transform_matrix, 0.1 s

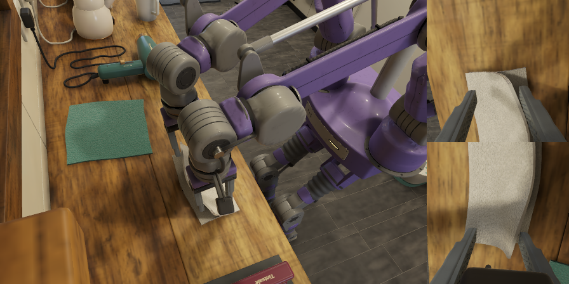R 503 46 878, -18 0 -98, 98 1 -18, 52. L 498 195 877, -17 0 -98, 98 1 -17, 52. Camera 665 445 1430, -31 -55 -77, -93 36 11
right matrix: -0.011 0.984 -0.177 0.503 1.000 0.010 -0.004 0.046 -0.003 -0.177 -0.984 0.878; gripper: 0.052
left matrix: -0.005 0.985 -0.175 0.498 1.000 0.005 -0.001 0.195 0.000 -0.175 -0.985 0.877; gripper: 0.052

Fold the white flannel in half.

right matrix: -0.002 0.984 -0.176 0.501 1.000 0.002 -0.003 0.049 -0.002 -0.176 -0.984 0.900; gripper: 0.053
left matrix: -0.005 0.985 -0.170 0.493 1.000 0.005 0.000 0.196 0.001 -0.170 -0.985 0.902
